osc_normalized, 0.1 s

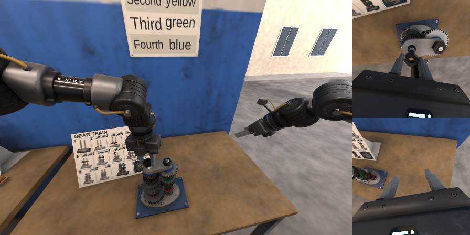R 511 -412 1115, 59 26 -76, 40 -92 0, 70. L 466 31 1071, 0 0 -100, -34 -94 0, 36. Base. Head -11 30. Camera 139 -18 1448, 85 -17 -50, -20 -98 0

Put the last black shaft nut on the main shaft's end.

[0.000, 0.000, 0.000, 0.000, 0.000, 0.000, -0.28, 0.013, -0.005, -0.007, 0.000, 0.000, 0.000, 0.74, 0.000, 0.000, 0.000, 0.000, 0.000]
